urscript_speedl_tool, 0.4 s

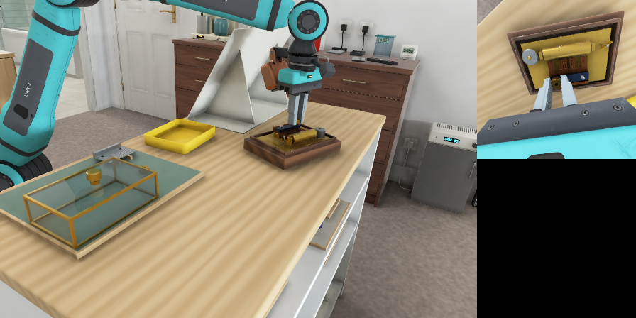R 154 261 806, 1 100 0, -74 0 -67, 18. Camera 334, 2 42 91, 100 -5 0

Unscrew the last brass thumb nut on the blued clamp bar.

speedl(in_tool([-0.001, 0.000, 0.000, 0.00, 0.00, -0.33]), a=5)
rq_move(228)
